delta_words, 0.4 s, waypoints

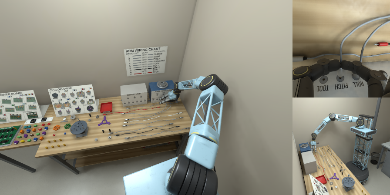R 266 1025 947, -17 97 20, -98 -14 -16, 0, tips 0 -14 158, 30 126 155, 0 8 161, -30 108 170. Base. Camera 1075, 0 71 70, 100 0 0

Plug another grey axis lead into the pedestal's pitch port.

R left 1 away 8 open 1t500503498i500500500m500495497r500506495 B500500500
